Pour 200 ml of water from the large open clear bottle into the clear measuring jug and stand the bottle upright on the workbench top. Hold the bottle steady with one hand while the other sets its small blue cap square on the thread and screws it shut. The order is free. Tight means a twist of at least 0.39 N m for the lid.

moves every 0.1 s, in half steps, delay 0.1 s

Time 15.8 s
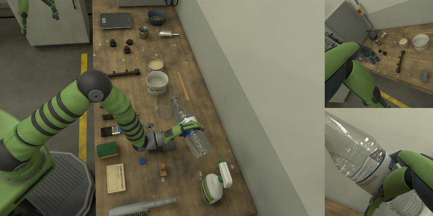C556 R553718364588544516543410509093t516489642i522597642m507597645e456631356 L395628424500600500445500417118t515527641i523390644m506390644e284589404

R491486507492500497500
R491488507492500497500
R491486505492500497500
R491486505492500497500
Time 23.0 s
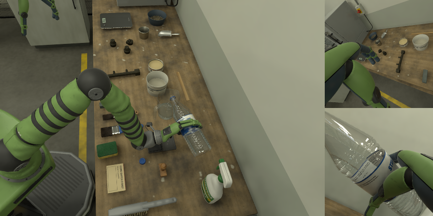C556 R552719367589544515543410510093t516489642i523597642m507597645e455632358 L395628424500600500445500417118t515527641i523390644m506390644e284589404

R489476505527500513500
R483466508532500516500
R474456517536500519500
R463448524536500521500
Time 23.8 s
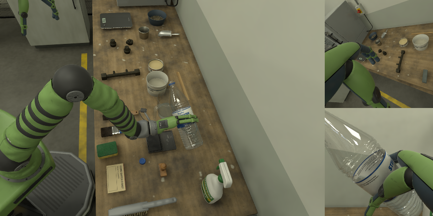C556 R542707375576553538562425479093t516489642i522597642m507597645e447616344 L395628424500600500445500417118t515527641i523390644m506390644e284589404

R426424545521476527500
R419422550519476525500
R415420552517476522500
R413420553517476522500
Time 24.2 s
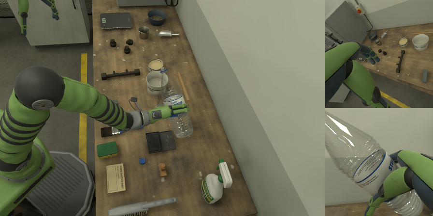C556 R528695384561557555577439479093t516489642i522597642m507597645e435603329 L395628424500600500445500417118t515527641i523390644m506390644e284589404

R413424553517476524500
R412430555517476524500
R412440559519474525500
R414448562521474525500
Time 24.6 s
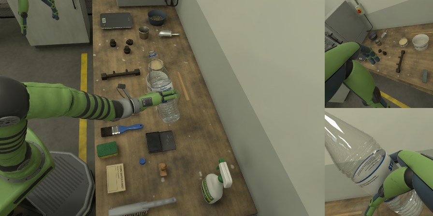C556 R513683395543558569588454484093t515489642i522597642m507597645e423596313 L395628424500600500445500417118t515527641i523390644m506390644e284589404

R416462562521474527500
R417476566519474525500
R416496572517476522500
R416516576517476522500
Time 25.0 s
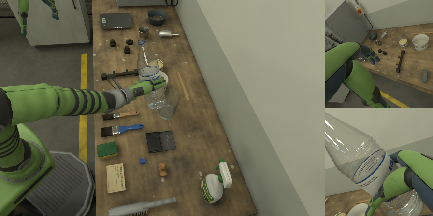C556 R495678409519552583596473495093t515489642i522597642m506597645e418595307 L395628424500600500445500417118t515527641i523390644m506390644e284589404

R418540576515478522500
R424558575516478520500
R432574572516480518500
R441584569516480518500
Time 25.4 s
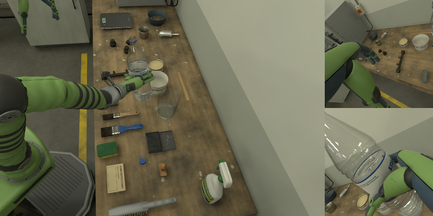C556 R482685422503545589599484504092t514489642i522597642m506597645e421596315 L395628424500600500445500417118t515527641i523390644m506390644e284589404

R443590567516480520500
R446592564514480520500
R453596555512484516500
R462600542509488511500e557570610
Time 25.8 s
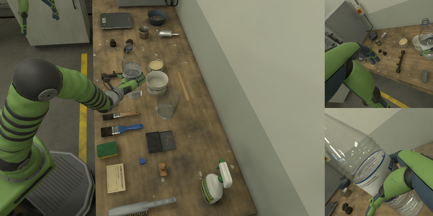C556 R471704436486534593599497517092t514489642i522597642m506597645e435605339 L395628425500600500445500417118t515527641i523390644m506390644e284589404

R475596525
R484584512
R492560503
R494538499
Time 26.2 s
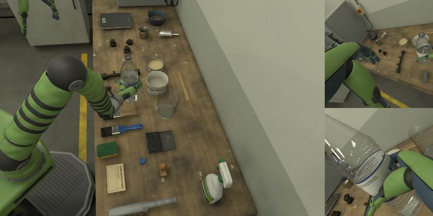C556 R467720439482532593598499519092t514489642i522597642m506597645e443616354 L395628425500600500445500417118t515527641i523390644m506390644e284589404

R498524498
R498516498
hold
hold
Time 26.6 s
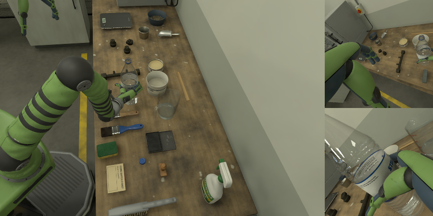C556 R467723439482531593598499519092t514489642i523597642m506597645e445619356 L395627424500600500445500417118t515527641i523390644m506390644e284589404

R498500500
hold
hold
R498496500
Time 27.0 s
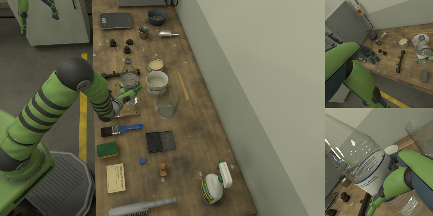C556 R467724439482532593598499519092t515489642i523597642m507597645e445619356 L394628424500600500445500417118t515527641i523390644m506390644e284589404

hold
hold
hold
R498498500t500518506i499478500m499486498
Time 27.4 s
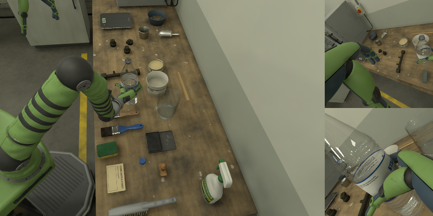C556 R467724439482532593598499519092t515489642i523597642m507597645e445619356 L395628425500600500445500417118t515527641i523390644m506390644e284589404

Rt500505504i500496501m500498500
Rt500499500i500501500m500501500
R496498499500500500500t500497498i500502500m500502500
Rt500497498i500502500m500502500
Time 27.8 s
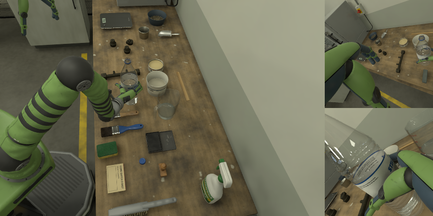C556 R467724439482532593598499519097t514487643i523599642m507598645e445619356 L395628424500600500445500417118t515527641i523390644m506390644e284589404

Rt500498502i500502500m500502500
Rt500492500i500505501m500508500
R498498500t501485496i500511501m500512499
Ri500512501m500509499
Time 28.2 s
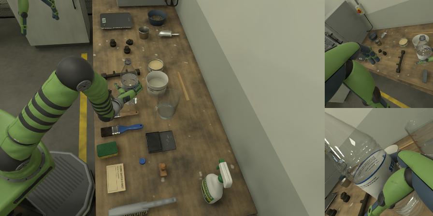C556 R467724439482532593598499519112t515479643i523607643m507606645e445619356 L395628424500600500445500417118t515527641i523390644m506390644e284589404

Rt501493498i501509501
hold
Rm499500500
Ri500498501
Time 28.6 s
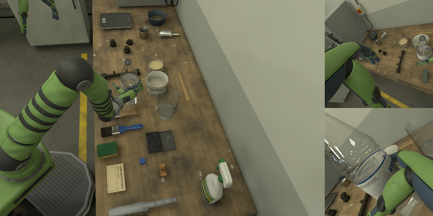C556 R467724439482532593598499519118t515472641i524617643m507610644e445619356 L395628424500600500445500417118t515527641i523390644m506390644e284589404

Ri500496501
Ri500495501
Ri500495500
Ri499496500
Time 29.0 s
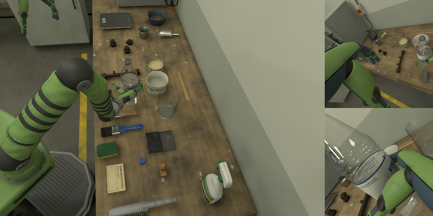C556 R467724439482532593598499519118t515472641i524613644m506610644e445619356 L395628424500600500445500417118t515527641i523390644m506390644e284589404

Ri499497500
hold
hold
hold
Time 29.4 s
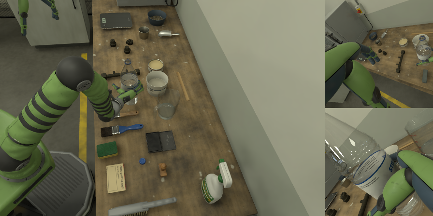C556 R467724439482532593598499519118t515472641i523610644m506610644e445619356 L395628424500600500445500417118t515527641i523390644m506390644e284589404

hold
hold
Ri501499500
R501496494
